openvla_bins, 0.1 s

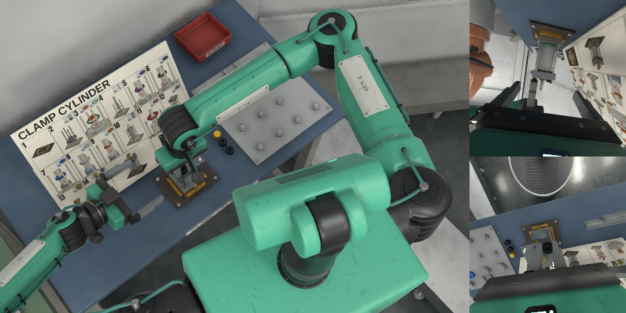R -123 29 1404, -5 43 90, -81 52 -28, 20. L -217 61 1396, 72 -50 49, -67 -68 29, 110. Base. Camera 1436, 4 -42 -91

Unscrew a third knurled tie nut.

128 128 128 129 125 123 80 128 128 128 128 128 128 255 128 128 128
